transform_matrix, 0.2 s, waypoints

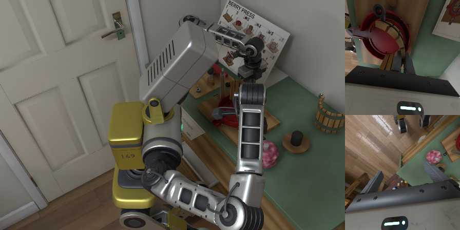R 301 -160 371, 0 0 -100, 0 100 0, 110. L 397 344 146, 0 2 -100, 85 53 0, 8. Base. Camera 166 -804 1198, -7 69 -72, 100 1 -9
right matrix: -1.000 0.000 0.000 0.301 0.000 1.000 0.000 -0.160 0.000 0.000 -1.000 0.371; gripper: 0.110
left matrix: -0.530 0.848 -0.004 0.397 0.848 0.530 0.015 0.344 0.015 0.004 -1.000 0.146; gripper: 0.008
base: 0.000 0.000 0.000

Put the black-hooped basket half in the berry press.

left matrix: -0.522 0.853 0.004 0.396 0.853 0.522 0.013 0.345 0.009 0.011 -1.000 0.139; gripper: 0.000
